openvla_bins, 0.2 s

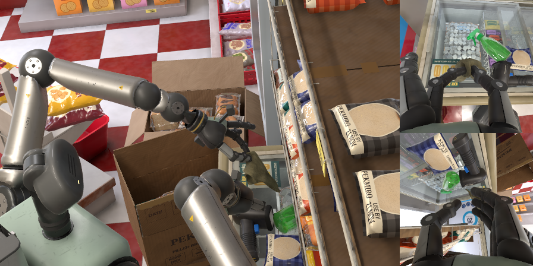R 106 167 1563, 32 24 92, -92 -15 36, 19, tips 0 -19 145, 23 17 147, 0 18 147, -23 17 147. L 122 53 1766, 81 51 31, -10 63 -77, 3, tips 0 14 147, 23 -90 139, 0 -6 143, -23 -104 128. Camera 2109, -11 -78 -61

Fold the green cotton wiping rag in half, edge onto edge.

128 128 128 128 128 128 38 128 128 128 128 128 128 128 128 128 128 128 128 128 128 128 128 128 128 0 128 128 128 128 128 128 128 128 128 128 128 128
